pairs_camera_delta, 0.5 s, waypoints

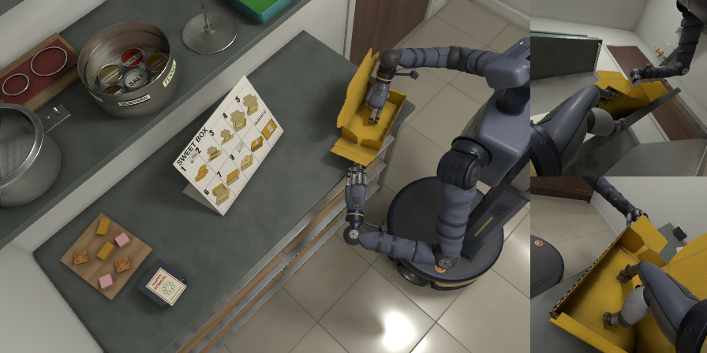R 443 -251 1831, 8 46 89, -41 83 -39, 72, tips 17 4 124, 21 90 126, 4 91 125, -12 31 64, -21 38 54. L 355 5 1725, 16 -64 75, 3 76 65, 51, tips 15 -39 124, 21 -104 125, 3 -108 125, -12 -107 122, -29 -100 104. Base. Camera 2392, -9 -45 -89

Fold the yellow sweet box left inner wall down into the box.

R: position x=+1 y=+1 z=+6 rotation rx=+0.5 ry=+0.7 rz=-0.3 grip=-1 thumb thumb_x=+1 thumb_y=+0 thumb_z=+0 index index_x=+0 index_y=+0 index_z=+0 middle middle_x=+0 middle_y=-1 middle_z=+1 ring ring_x=+0 ring_y=+0 ring_z=+0 little little_x=+0 little_y=+0 little_z=+1 | L: position x=-5 y=-44 z=-25 rotation rx=-5.0 ry=+2.1 rz=+6.7 grip=+1 thumb thumb_x=+0 thumb_y=+0 thumb_z=+0 index index_x=+1 index_y=-6 index_z=-3 middle middle_x=+2 middle_y=+3 middle_z=+2 ring ring_x=+0 ring_y=+1 ring_z=+0 little little_x=+0 little_y=+0 little_z=+0 | base forward=+0 left=+0 turn_left=+0.0
